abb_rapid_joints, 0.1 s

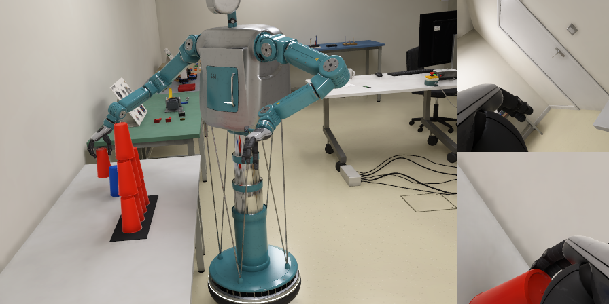R joints 16 54 -28 77 31 -43 44, 468 -507 170, 0 0 -100, 91 -41 0, 52, tips 15 11 124, 21 78 125, 4 77 125. L joints -1 79 -42 124 -25 -66 112, 401 435 293, 45 21 -87, -78 -37 -50, 96, tips 15 12 123, 21 -106 124, 4 -106 125. Torso joints 454. Base. Camera 1474 1516 826, -64 -71 -30, -72 69 -7
T_ROB_R: MoveAbsJ [15.9,54.3,-28.2,77.2,31.4,-42.9,43.7], vmax, fine, tool0;
T_ROB_R: g_MoveTo 51.6;
T_ROB_R: Set_thumb [14.9,11.2,124.0];
T_ROB_R: Set_index [21.2,78.3,125.1];
T_ROB_R: Set_middle [3.7,77.4,125.1];
T_ROB_L: MoveAbsJ [-1.3,78.7,-42.2,124.5,-25.1,-65.7,111.6], vmax, fine, tool0;
T_ROB_L: g_MoveTo 96.0;
T_ROB_L: Set_thumb [15.2,12.0,123.1];
T_ROB_L: Set_index [21.2,-105.6,124.2];
T_ROB_L: Set_middle [4.1,-106.2,125.3];
Set_torso [454.4];
Set_base [0.0,0.0,0.0];

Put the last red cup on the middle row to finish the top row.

T_ROB_R: MoveAbsJ [15.9,59.9,-26.5,87.2,36.2,-49.2,43.3], vmax, fine, tool0;
T_ROB_R: g_MoveTo 36.7;
T_ROB_R: Set_thumb [14.9,15.8,124.6];
T_ROB_R: Set_index [21.2,75.9,124.8];
T_ROB_R: Set_middle [3.8,75.1,124.6];
Set_base [0.0,0.1,0.0];
